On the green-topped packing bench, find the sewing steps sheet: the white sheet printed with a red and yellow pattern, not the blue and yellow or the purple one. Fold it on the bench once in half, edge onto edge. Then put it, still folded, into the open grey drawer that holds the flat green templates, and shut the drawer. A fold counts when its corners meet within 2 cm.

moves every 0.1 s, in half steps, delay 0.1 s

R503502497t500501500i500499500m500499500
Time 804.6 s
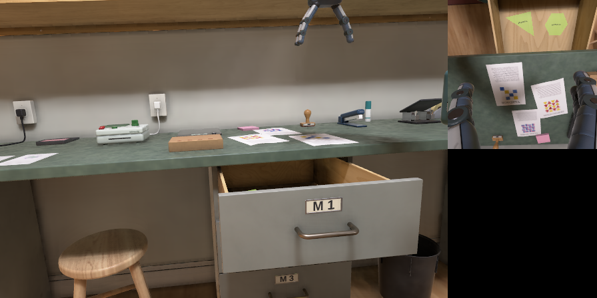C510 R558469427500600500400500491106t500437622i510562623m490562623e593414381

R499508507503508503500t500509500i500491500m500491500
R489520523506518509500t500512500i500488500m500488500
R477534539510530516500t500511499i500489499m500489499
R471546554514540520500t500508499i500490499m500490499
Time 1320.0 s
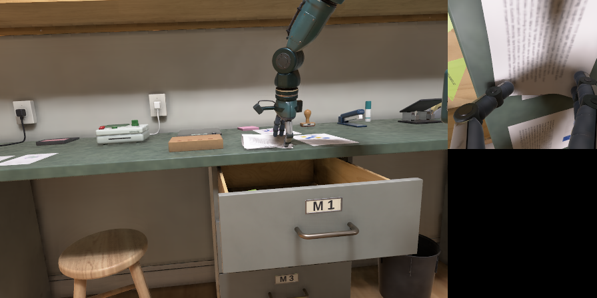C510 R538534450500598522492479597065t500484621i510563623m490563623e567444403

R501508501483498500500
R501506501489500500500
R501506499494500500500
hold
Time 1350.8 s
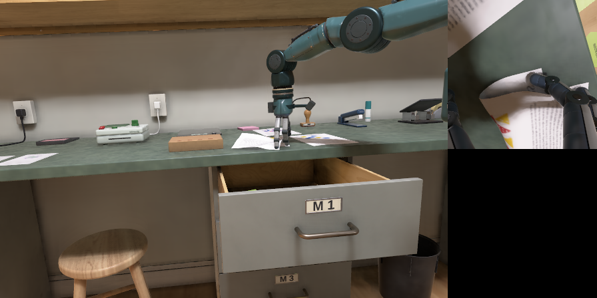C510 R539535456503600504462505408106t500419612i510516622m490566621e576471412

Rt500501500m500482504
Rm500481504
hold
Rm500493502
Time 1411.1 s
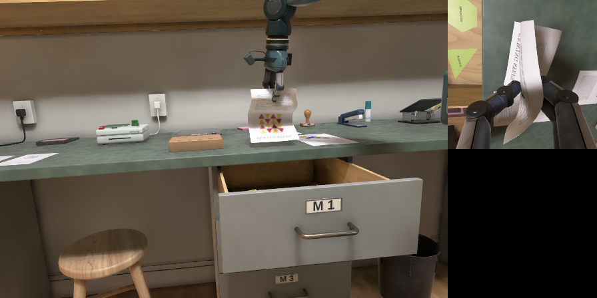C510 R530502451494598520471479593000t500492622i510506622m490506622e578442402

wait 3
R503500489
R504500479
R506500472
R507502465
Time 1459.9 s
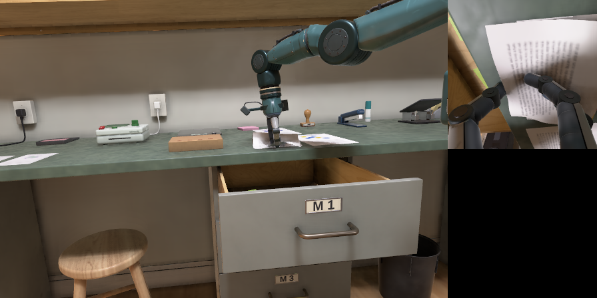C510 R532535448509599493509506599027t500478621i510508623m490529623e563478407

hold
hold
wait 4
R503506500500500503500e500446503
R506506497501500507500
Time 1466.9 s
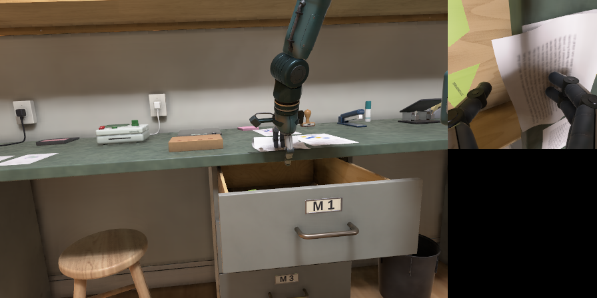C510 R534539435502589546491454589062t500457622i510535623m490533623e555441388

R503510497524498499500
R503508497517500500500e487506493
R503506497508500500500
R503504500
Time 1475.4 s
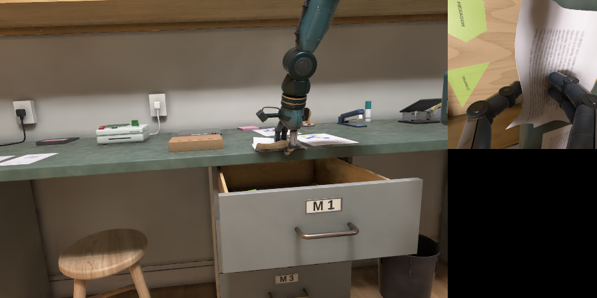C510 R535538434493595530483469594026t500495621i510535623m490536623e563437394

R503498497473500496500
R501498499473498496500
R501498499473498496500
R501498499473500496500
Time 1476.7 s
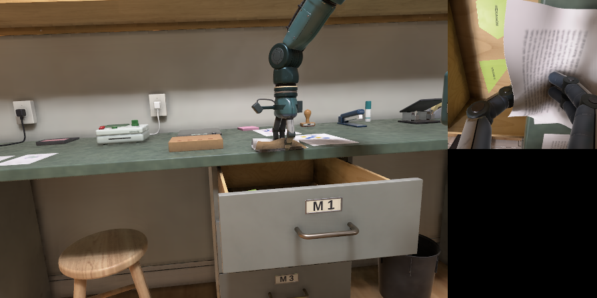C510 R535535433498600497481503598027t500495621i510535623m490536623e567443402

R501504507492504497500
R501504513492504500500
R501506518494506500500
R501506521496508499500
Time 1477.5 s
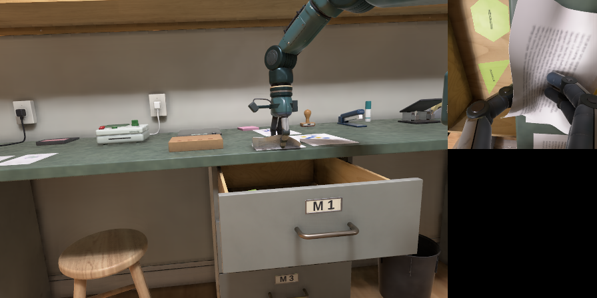C510 R534534440498600492488508599023t500495621i510533623m490532623e567451406

R504506510
hold
hold
hold
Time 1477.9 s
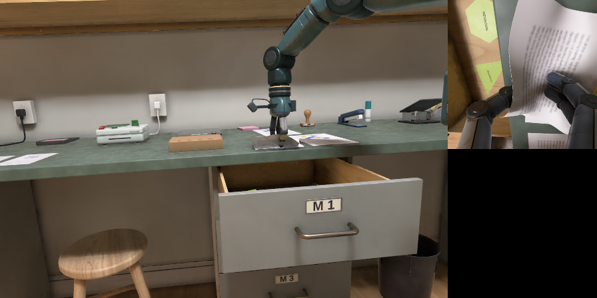C510 R533534443498600491491508599023t500495621i510533623m490532623e567453407

hold
Ri500489500m500492500
hold
R504506499
hold
Rm500499501
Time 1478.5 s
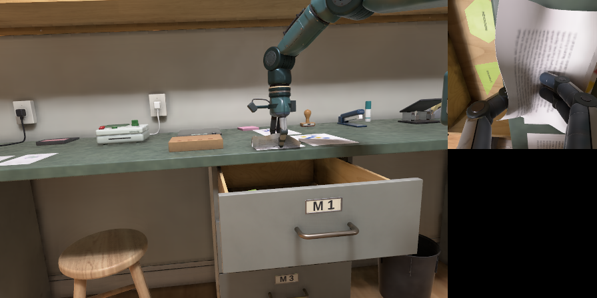C510 R533534443498600491491508599015t500495621i510525623m490525622e567453407

hold
hold
R506504497
hold
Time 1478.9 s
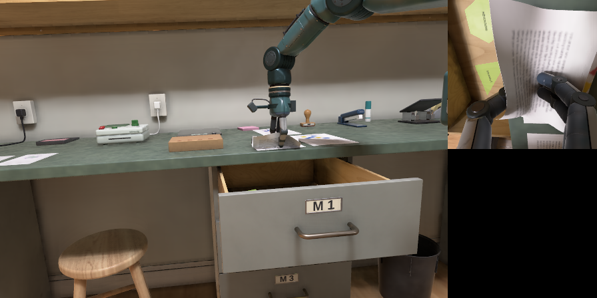C510 R533534443498600491491509599014t500495621i510523623m490523623e567453407

hold
hold
Ri500493500m500492500
hold
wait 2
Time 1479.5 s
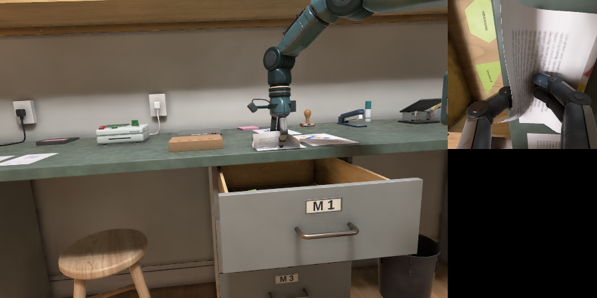C510 R534534443498600491491509599008t500495621i510517623m490517623e567453407

hold
hold
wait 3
R501504496507502501500
R501506496517502503500
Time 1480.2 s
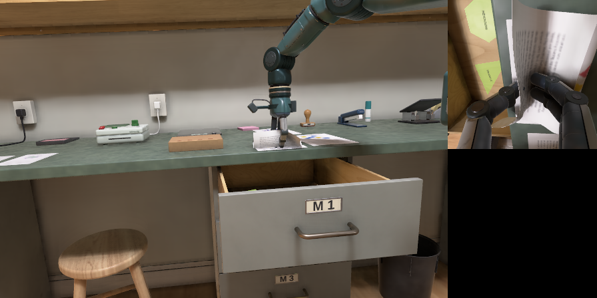C510 R534535443498600493491507599005t500495621i510515623m490515622e567452407

R503508494520500503500
R503508494520500503500
R501508496517500500500
R503508497511500500500
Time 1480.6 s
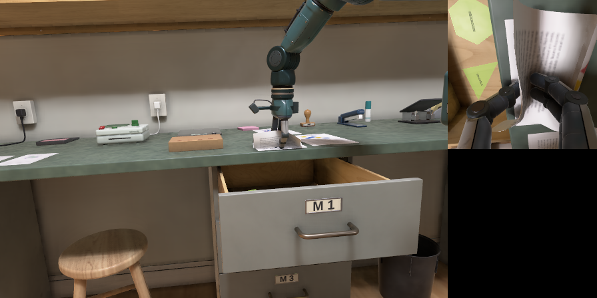C510 R534535442497600506492493599005t500496620i510515623m490515622e567447404

R501508499
R503508500503500500500
R503508500t500499501
Rt500498502
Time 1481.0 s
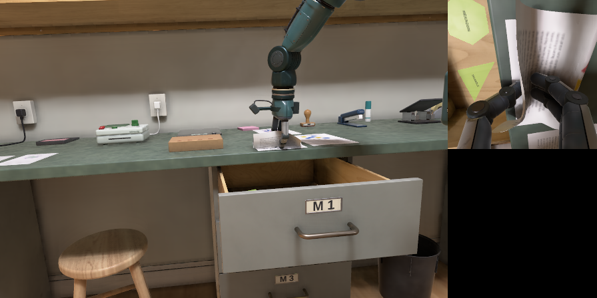C510 R534535442497599511491489599005t500496620i510515623m490515623e566445402

Rt500497503
Rt500496503
Rt500495503
Rt500494503
Rt500492503
Rt500491503
R503510500501500501500t500490503
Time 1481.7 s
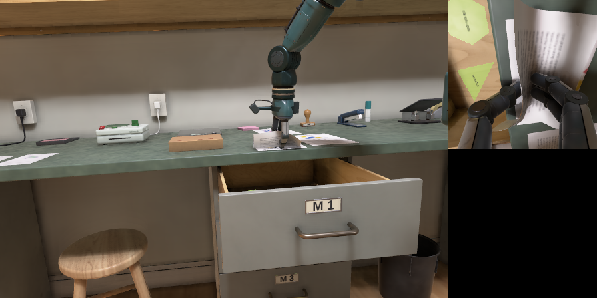C510 R534535442497599511491489599005t500496621i510516623m490515623e566445402

R501510499
hold
Rt500491504
Rt500491505
Rt500493505i500512500m500513500
Rt500494505m500514500
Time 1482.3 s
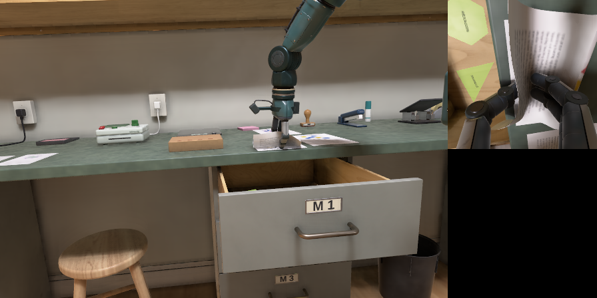C510 R534535442496599511491488599006t500495620i510516623m490515623e566445402

R501510499
Rm500506500
Rt500492503
Rt500491502
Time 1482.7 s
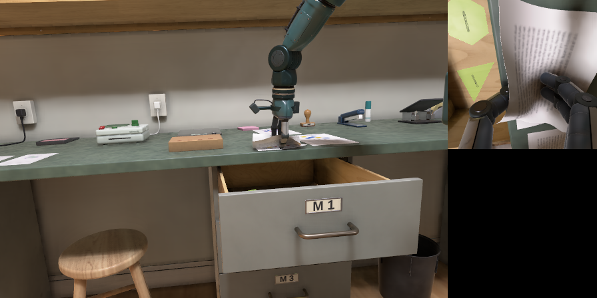C510 R534535442496599511491488599017t500496622i510527623m490528623e566444402

Rt500490502
Rt500491501
Rt500491502
Rt500492503
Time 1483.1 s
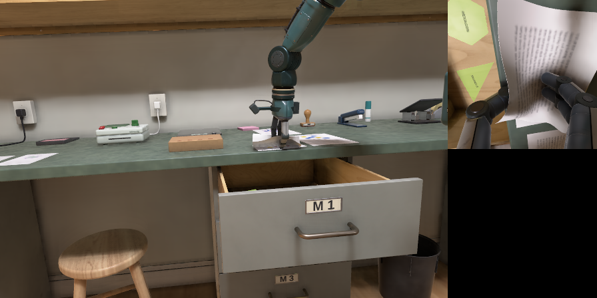C510 R534535442496599511491488599019t500495619i510527623m490529623e566445402

Rt500492505
Rt500494506
Rt500497505
Rt500497505
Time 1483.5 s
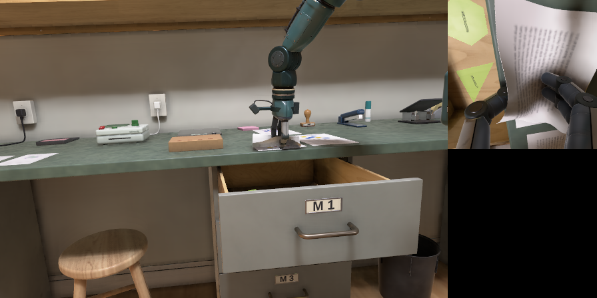C510 R534535442496599511491488599019t500495620i510527623m490529623e566445402

hold
Rt500494504
Rt500491503
Rt500488501
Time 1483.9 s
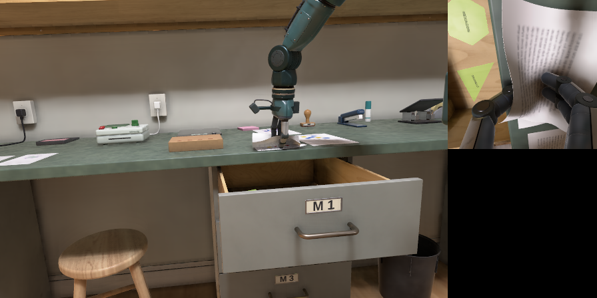C510 R534535442496599511491488599015t500498622i510527623m490529623e566444402

Rt500486500
Rt500486500
Rt500486502
Rt500490504
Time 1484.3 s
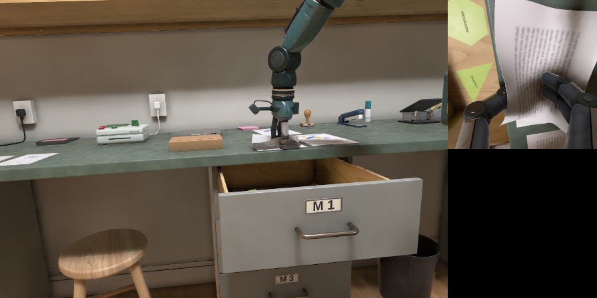C510 R534535443496599511491488599020t500493619i510527623m490529623e566445402

Rt500495506
Rt500506504
Rt500509503
Rt500510502
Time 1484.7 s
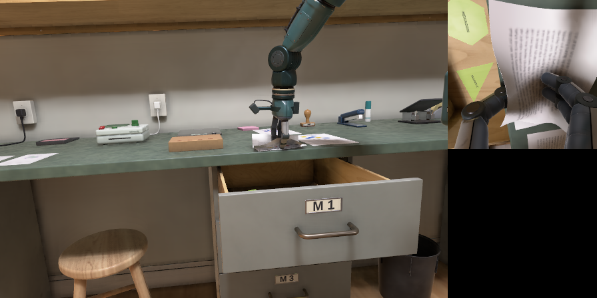C510 R534535442496599511491489599019t500495621i510527623m490529623e566444402

Rt500507501
Rt500498502
Rt500488502
Rt500489499
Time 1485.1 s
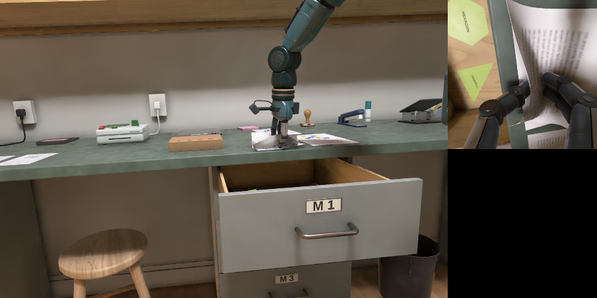C510 R534535442496599511491488599009t500505620i510528623m490530623e566445402

Rt500490497
Rt500488500
Rt500495502
R504504499496502499500t500499503
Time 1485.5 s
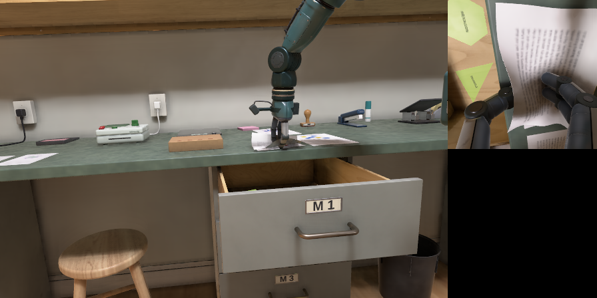C510 R534536442496599512491488599019t500495618i510527623m490529623e566445402

R504502499493500499500t500502505
R503504500492500500500t500505504
R503504500
R503506503497500500500t500500503
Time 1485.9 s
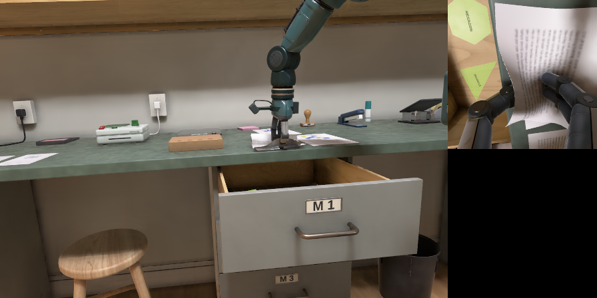C510 R534535442497600507491492599017t500497621i510528623m490529623e566446403

Rt500495502
Rt500491500
R503508500t500490497
Rt500492495
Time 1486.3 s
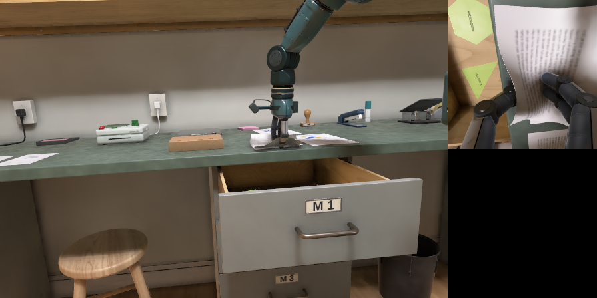C510 R534535442497600506491494599016t500498621i510528623m490529623e566446403

Rt500489497
Rt500497500
Rt500503503
Rt500506503
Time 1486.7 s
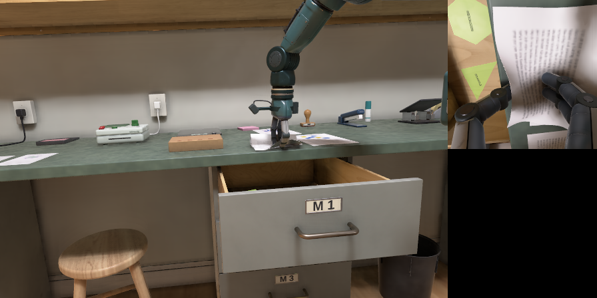C510 R534535442497600506491493599026t500488618i510528623m490529623e566446403

Rt500506502
Rt500507501
Rt500507501
Rt500506501
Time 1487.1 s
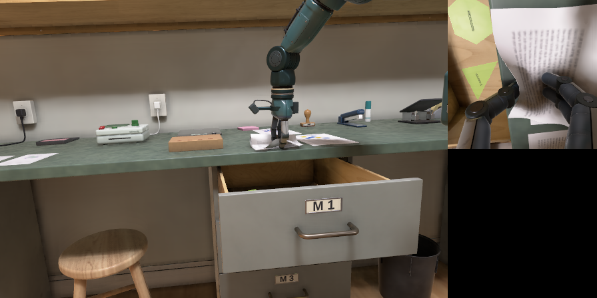C510 R534535442497600506491494599019t500496620i510528623m490529623e566446403

Rt500502501
Rt500496501
Rt500490501
Rt500486500
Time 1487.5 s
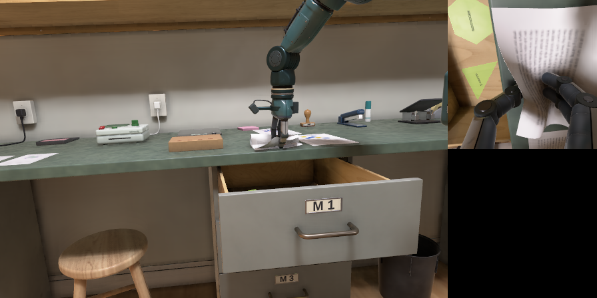C510 R534535442497600506491494599014t500501621i510528623m490529623e566446403

Rt500486500
Rt500484501
Rt500490502
Rt500494503
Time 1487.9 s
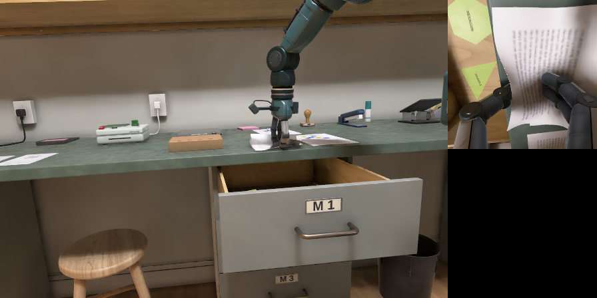C510 R534535442497600506491493599025t500489620i510528623m490529623e566446403

hold
hold
hold
R501506499499500501500
